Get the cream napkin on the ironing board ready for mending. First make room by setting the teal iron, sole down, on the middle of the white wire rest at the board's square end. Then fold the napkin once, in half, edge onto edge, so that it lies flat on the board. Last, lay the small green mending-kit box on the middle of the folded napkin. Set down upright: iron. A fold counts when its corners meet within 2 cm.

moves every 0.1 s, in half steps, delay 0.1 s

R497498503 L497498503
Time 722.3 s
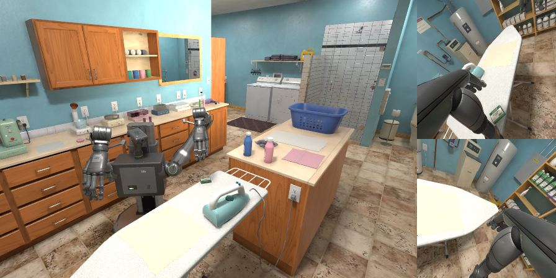C521 R382638455500600500507500400114t518487647i525624648m505625649r485625645l467623622e341646523 L482638546500600500493500600114t518513647i525376648m505376649r485375645l467377622e490620648

R497496503 L497496503
R497490503e501492501 L497490503e501492496
R497482503e501484501 L499480501e501482496
R497470503e501474499 L499470501e501472496
R497462503e501464499 L499460501e501462496
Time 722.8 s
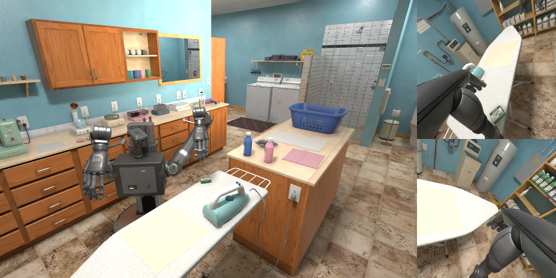C521 R382637456500600500507500400114t518487647i525624648m505625649r485625645l467623622e341645523 L481637546500600500493500600114t518513647i525376648m505376649r485375645l467377622e490619648

R497452503e501454501 L497452503e501454496
R497442503e503442506 L497442503e499446496
R497434503e503428511 L497434503e493440496
R497430503e503424514 L497430503e491438494
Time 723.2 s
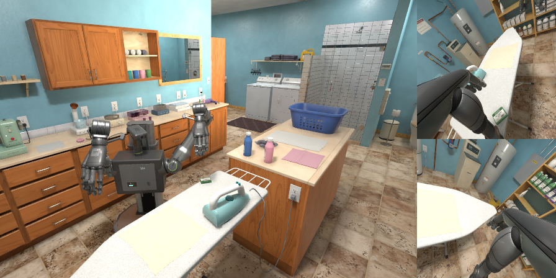C521 R382630456500600500507500400114t518487647i525624648m505625649r485625645l467623622e341638523 L482630546500600500493500600114t518513647i525376648m505376649r485375645l467377622e489612648

R497436503e503434508 L497436503e496440496
R497440503e501438504 L497440503e499442496
R499444501e501444501 L499442501e501444496
R499442501e501442501 L499442501e501442496
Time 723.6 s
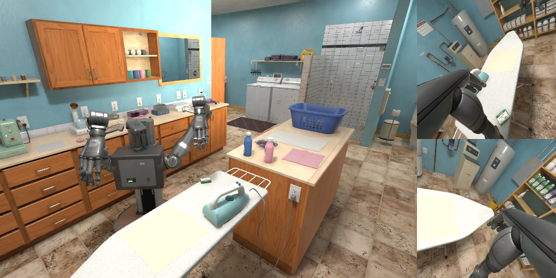C521 R382619456500600500507500400114t518487647i525624648m505625649r485625645l467623622e341626525 L481619546500600500493500600114t518513647i525376648m505376649r485375645l467377622e488602648

R497442503e501442501 L499440501e501442496
R496440504e501440501 L497440503e499442496
R497442503e501444501 L497442503e501444496
R497442503e501442501 L497442503e501444496
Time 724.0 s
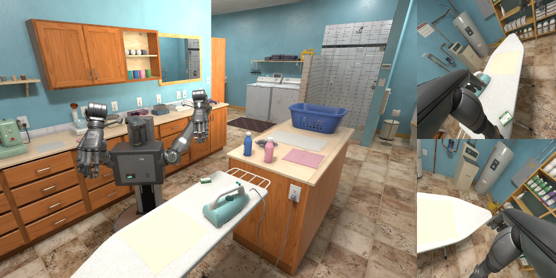C521 R382610455500600500507500400114t518487647i525624648m505625649r485625645l467623622e341617525 L482609546500600500493500600114t518513647i525376648m505376649r485375645l467377622e488593648

R497444503e501446499 L497444503e503444497
R497442503e501442501 L499442501e501442496
R497444503e501446499 L497442503e501444496
R497440503e503440503 L497440503e499442496
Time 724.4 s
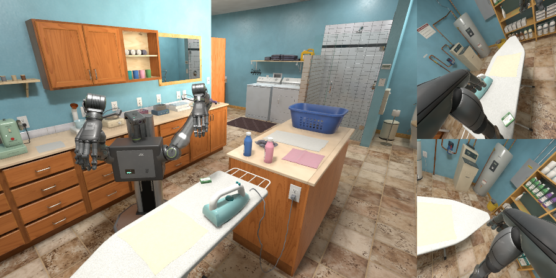C521 R382600455500600500507500400114t518487647i525624648m505625649r485625645l467623622e341608525 L482600546500600500493500600114t518513647i525376648m505376649r485375645l467377622e488584648

R496444504e500444500 L497442503e501444496
R497444503e501446501 L497444503e501446496
R497444503e501446501 L499444501e501444496
R497442503e503442503 L497442500e501444496
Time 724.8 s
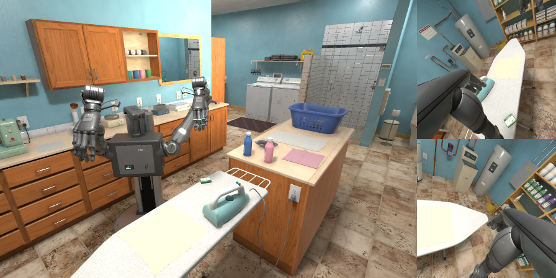C521 R382591456500600500507500400114t518487647i525624648m505625649r485625645l467623622e341599525 L482591546500600500493500600114t518513647i525376648m505376649r485375645l467377622e488574648

R497440503e503440503 L497440503e499442496
R496442504e501442501 L497440503e500442497
R496442504e501444501 L497442503e501444496
R496444504e501446499 L497444503e501444496
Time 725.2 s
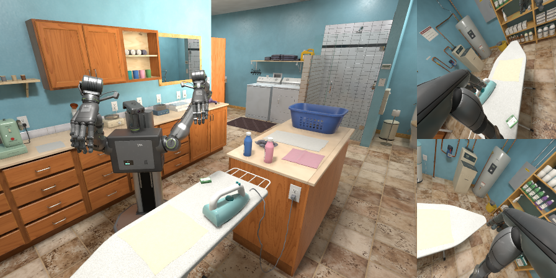C521 R382582455500600500507500400114t518487647i525624648m505625649r485625645l467623622e341589525 L482582546500600500493500600114t518513647i525376648m505376649r485375645l467377622e488565648

R497444503e501444501 L497444503e501444496
R497444503e501444501 L497444503e501444496
R497442503e503442503 L497442503e500444497
R497442503e501444501 L497442503e501444496
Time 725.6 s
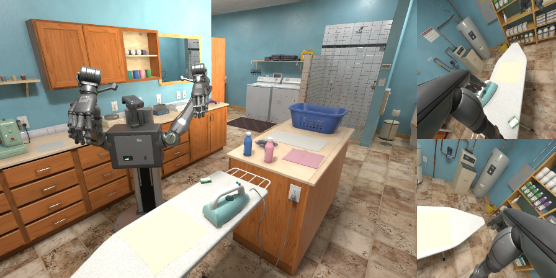C521 R382573455500600500507500400114t518487647i525624648m505625649r485625645l467623622e341580525 L482573546500600500493500600114t518513647i525376648m505376649r485375645l467377622e488556648

R497442503e501442501 L497440503e501442496
R497446503e501448499 L497444503e503444497
R496450504e501456493 L497448503e506448497
R496460504e500466489 L497458503e510454498
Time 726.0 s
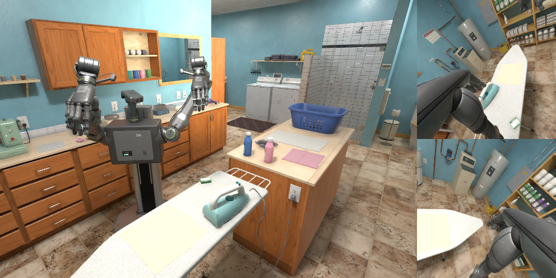C521 R382563455500600500507500400114t518487647i525624648m505625649r485625645l467623622e341570524 L482563546500600500493500600114t518513647i525376648m505376649r485375645l467377622e489545648

R497470503e500474492 L497468503e508466497
R497480503e503482497 L496478501e504478496
hold
hold
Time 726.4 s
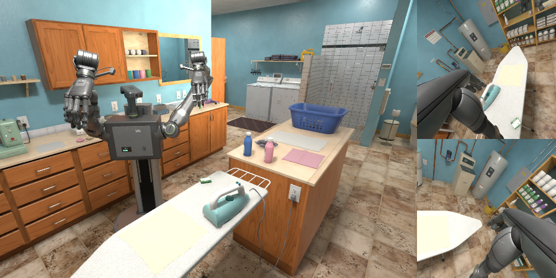C521 R382558455500600500507500400114t518487647i525624648m505625649r485625645l467623622e341567523 L482558546500600500493500600114t518513647i525376648m505376649r485375645l467377622e490541648

L497496503
hold
hold
R497496503 L497496503
R497492503 L497490503
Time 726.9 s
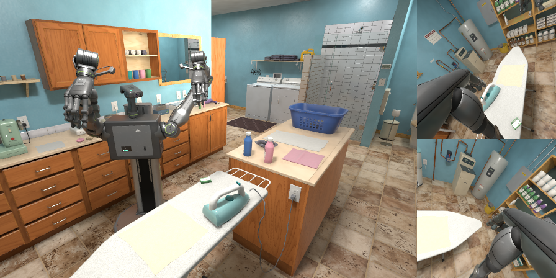C521 R382558455500600500507500400114t518487647i525624648m505625649r485625645l467623622e340566523 L482558546500600500493500600114t518513647i525376648m505376649r485375645l467377622e490540648

R496484504e501484501 L497482503e501484496
R496472504e500474500 L497472503e501472496
R496460504e501464499 L497460503e504462496
R497452503e501452501 L496452504e501452496
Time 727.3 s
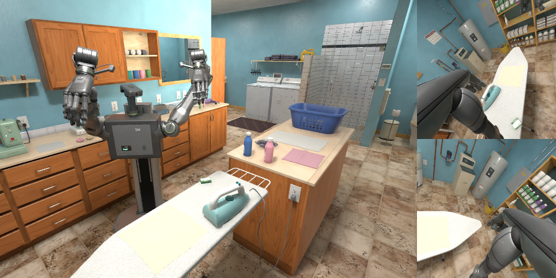C521 R382555455500600500507500400114t518487647i525624648m505625649r485625645l467623622e340564523 L482555546500600500493500600114t518513647i525376648m505376649r485375645l467377622e489538648

R497444503e503440506 L497442503e499444496
R497432503e504426513 L497432503e493438496
R496430504e503422514 L497430503e491436494
R496434504e503430511 L496434504e494438494
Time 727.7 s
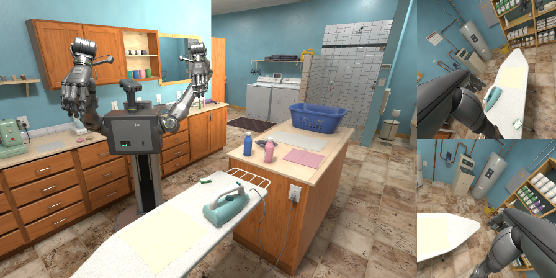C521 R382546455500600500507500400114t518487647i525624648m505625649r485625645l467623622e341555524 L482546546500600500493500600114t518513647i525376648m505376649r485375645l467377622e489530648

R496442504e501440504 L496440504e499442496
R497444503e501444501 L497444503e501444496
R497444503e501444501 L499444501e501444496
R497442503e503440503 L499442501e500442494
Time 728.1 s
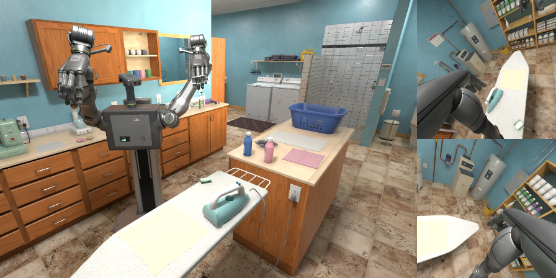C521 R382536455500600500507500400114t518487647i525624648m505625649r485625645l467623622e341545525 L482536546500600500493500600114t518513647i525376648m505376649r485375645l467377622e488520648

R496440504e501438504 L497438503e499442496
R496442504e501442501 L496440504e500442494
R494440506e503440503 L496440504e500442494
R496444504e501444501 L497444503e501444496
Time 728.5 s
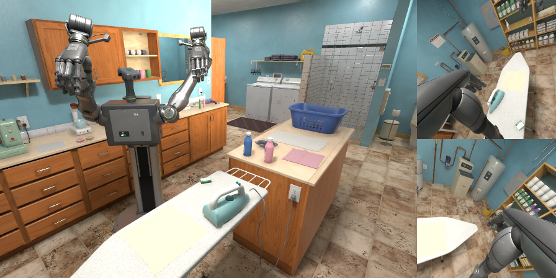C521 R382526455500600500507500400114t518487647i525624648m505625649r485625645l467623622e341535525 L482526546500600500493500600114t518513647i525376648m505376649r485375645l467377622e488511648

R497442503e503440506 L497442503e500444494
R497444503e503442503 L497444503e501444496
R496442504e503440503 L497440503e500442494
R496444504e503444500 L497442503e501444496
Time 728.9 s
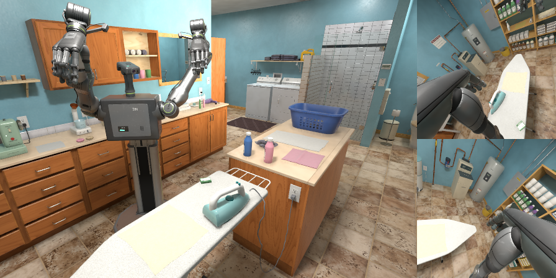C521 R382517455500600500507500400114t518487647i525624648m505625649r485625645l467623622e341526525 L482517546500600500493500600114t518513647i525376648m505376649r485375645l467377622e488502648

R496442504e501442501 L497442503e500442494
R496442504e503442503 L496442504e501442496
R496442504e503440503 L497442503e501442496
R496442504e503442503 L496442504e501442496
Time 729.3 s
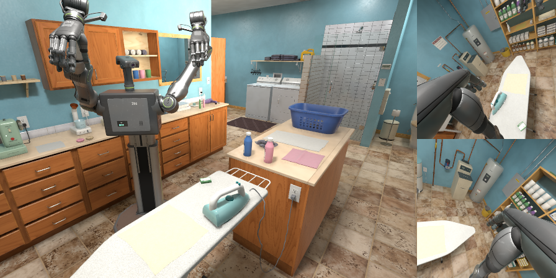C521 R382508455500600500507500400114t518487647i525624648m505625649r485625645l467623622e341517525 L482508546500600500493500600114t518513647i525376648m505376649r485375645l467377622e488493648

R496442504e503440503 L497440503e500442494
R496444504e501444501 L496442504e501442496
R496442504e503440503 L497440503e500442494
R496444504e501444501 L497442503e501444496
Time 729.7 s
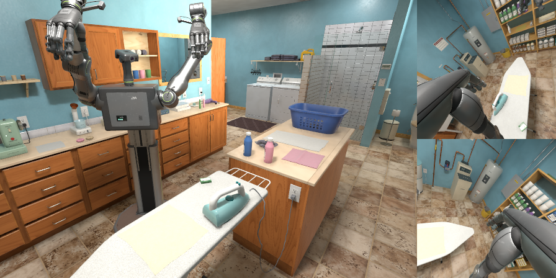C521 R382498455500600500507500400114t518487647i525624648m505625649r485625645l467623622e341505525 L482498546500600500493500600114t518513647i525376648m505376649r485375645l467377622e488481648

R496442504e503442503 L497442503e500442494
R496444504e503442503 L496442504e500442494
R496446504e503446500 L496446504e501444496
R496452504e501458493 L496452504e507450496
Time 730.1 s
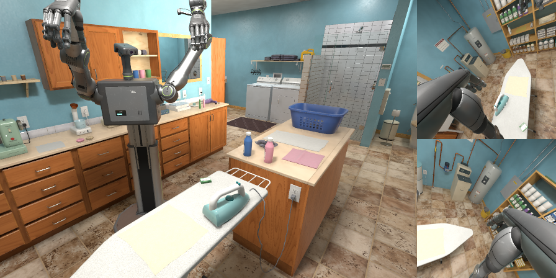C521 R382490455500600500507500400114t518487647i525624648m505625649r485625645l467623622e341498525 L482490546500600500493500600114t518513647i525376648m505376649r485375645l467377622e488474648

R496462504e501470490 L496462501e511458497
R496474504e501478493 L496472501e510470496
R497486503
hold
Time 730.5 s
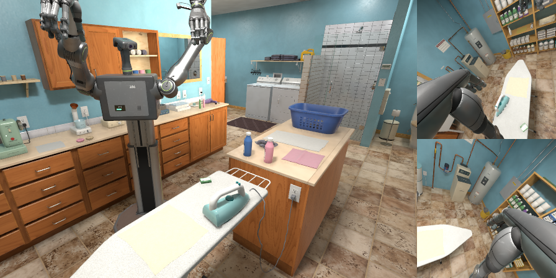C521 R382484455500600500507500400114t518487647i525624648m505625649r485625645l467623622e340493523 L482484546500600500493500600114t518513647i525376648m505376649r485375645l467377622e490467648

hold
hold
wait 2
L500498503
L504500501
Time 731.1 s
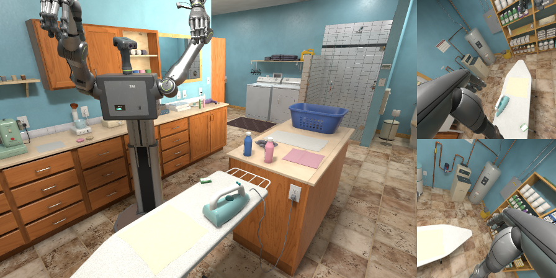C521 R382483455500600500507500400114t518487647i525624648m505625649r485625645l467623622e340492523 L482483546500600500493500600114t518513647i525376648m505376649r485375645l467377622e490466648

L510502498
L516504496499498499500
L521508496
L525510494
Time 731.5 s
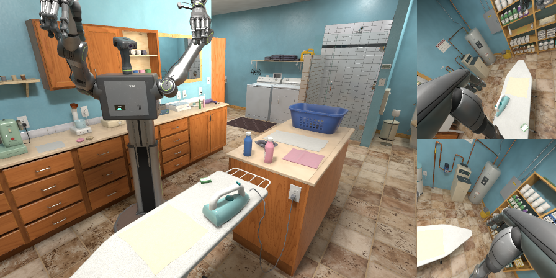C521 R382483455500600500507500400114t518487647i525624648m505625649r485625645l467623622e340492523 L484484545500600500493500600114t518513647i525376648m505376649r485375645l467377622e492467647

L530512493499498501500
L534514488499496501500
L539518485
L544522484499496499500
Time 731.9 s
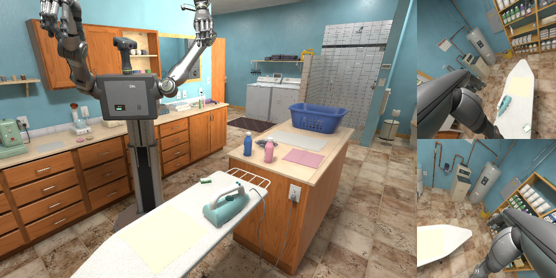C521 R382483455500600500507500400114t518487647i525624648m505625649r485625645l467623622e340492523 L488486543499600499492501600114t518513647i525376648m505376649r485375645l467377622e496470646

L546526481499496499500
L551528480499496499500
L553532477497494500500
L558536475497494500500
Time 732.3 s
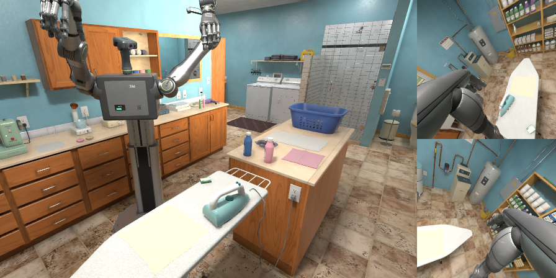C521 R382483455500600500507500400114t518487647i525624648m505625649r485625645l467623622e340492523 L496491540499600499489501599114t518513647i525376648m505376649r485375645l467377622e503475643

L558540472497494500500
L560544470497494497500
L562548468499494499500
L563552464499492499500
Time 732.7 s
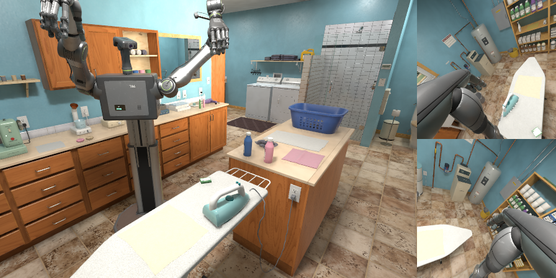C521 R382483455500600500507500400114t518487647i525624648m505625649r485625645l467623622e340492523 L507497535499600497486503599114t518513647i525376648m505376649r485375645l467377622e511483638

L565558462497492500500
L563562461497492500500
L563568458497492500500
L562572457497490500500
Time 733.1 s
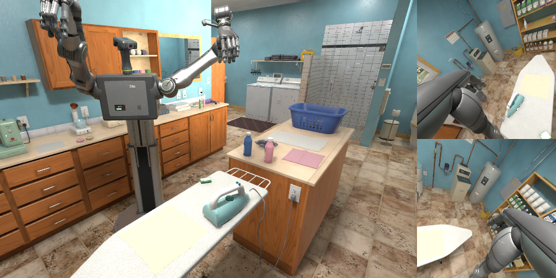C521 R382483455500600500507500400114t518487647i525624648m505625649r485625645l467623622e340492523 L518507528498600496482504598114t518513647i525376648m505376649r485375645l467377622e520493632

L560578455497490500500
L557582455497490500500
L555586453497490500500e539588449
L552590453497488500500e536586449
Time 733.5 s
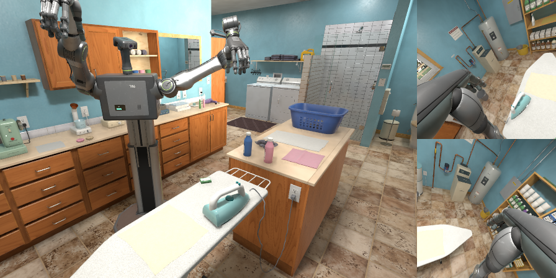C521 R382483455500600500507500400114t518487647i525624648m505625649r485625645l467623622e340492523 L529519520498600495476505597114t518513647i525376648m505376649r485375645l467377622e528506624

L547594451497488500500e533594446
L543598450497488500500e530600443
L539600449500490500500e526610439
L533604449500490500500e522612438
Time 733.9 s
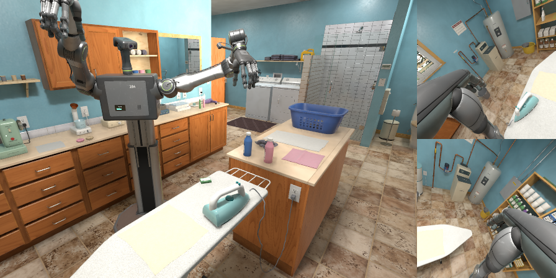C521 R382483455500600500507500400114t518487647i525624648m505625649r485625645l467623622e340492523 L538536510497600493469505595114t518513647i525376648m505375649r485375645l467377622e535524615

L528604449500488500500e516614435
L522606446499488501500
L516606446497488500500
L512606448499488501500
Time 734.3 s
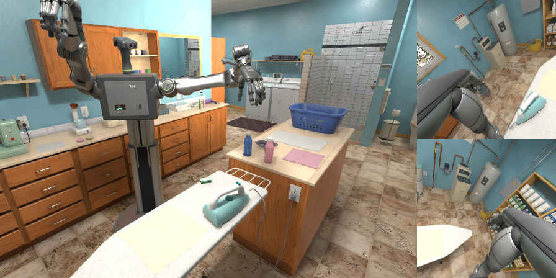C521 R382483455500600500507500400114t518487647i525624648m505625649r485625645l467623622e340492523 L543552502496600493464505593114t518513647i525376648m505375649r485375645l467377622e537536608

L505608449500488500500
L501608450500488500500
L495608451500488500500
L488606452500490500500
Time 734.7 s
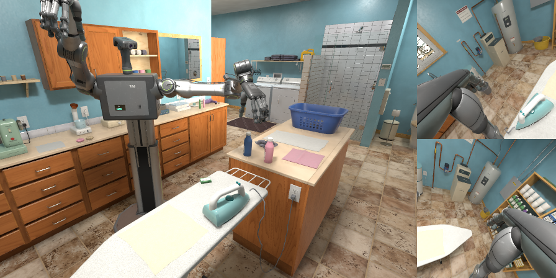C521 R382483455500600500507500400114t518487647i525624648m505625649r485625645l467623622e340492523 L545570493496600493458505591114t518513647i525376648m505375649r485375645l467377622e536553599

L484602454500490500500
L478600456501490499500
L475598459501490499500
L471594461503490500500
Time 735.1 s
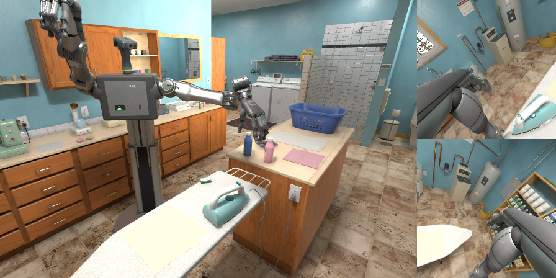C521 R382483455500600500507500400114t518487647i525624648m505625649r485625645l467623622e340492523 L544588485496600493452504588114t518513647i525376648m505375649r485375645l467377622e533569591

L467592462501490501500
L466588464501490501500
L463584467500492500500
L461580471501492499500
